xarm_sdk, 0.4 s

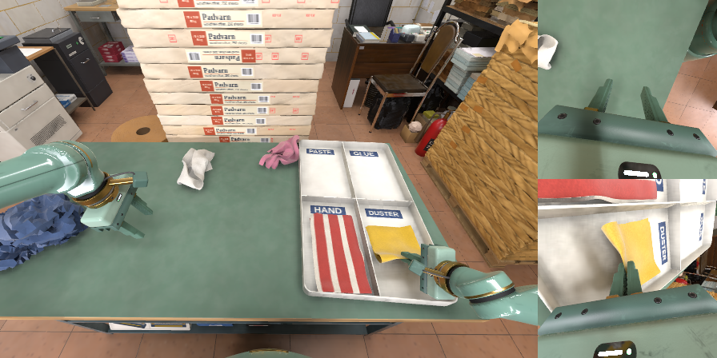R 362 -379 868, 64 10 -76, 77 -5 64, 3. L 391 302 1002, 8 -18 -98, -100 0 -8, 50. Base. Head 0 48. Camera 118 0 1459, 67 0 -74, 0 -100 0
right.set_servo_cartesian([361.8, -379.0, 868.3, 140.2, -6.1, 91.4])
right.set_gripper_position(25)
left.set_servo_cartesian([391.0, 302.3, 1002.1, -175.4, -10.2, -90.9])
left.set_gripper_position(390)
base.move(0.0, 0.0, 0.0)
head.move(0.1, 47.9)

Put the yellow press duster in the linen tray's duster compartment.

right.set_servo_cartesian([357.2, -378.5, 864.6, 138.8, -6.1, 91.5])
right.set_gripper_position(17)
left.set_servo_cartesian([391.1, 302.3, 1002.0, -175.4, -10.2, -90.9])
base.move(0.0, -0.1, 0.0)
head.move(0.0, 47.9)
